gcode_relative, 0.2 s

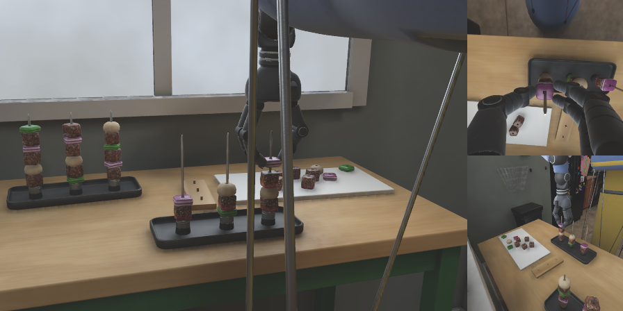R 618 -107 155, 0 0 -100, 11 99 0, 29, tips 0 -27 177, 15 25 178, -15 25 178. Camera -246 346 414, 89 -38 -26, -39 -92 2

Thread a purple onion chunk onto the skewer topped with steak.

G91 G1 X0.5 Y0.5 Z-9.9 A0.0 B0.0 C0.0 S28.8
M100 (thumb) 0.0 -7.0 2.0
M100 (index) 0.0 5.0 1.0
M100 (middle) 0.0 5.1 1.0
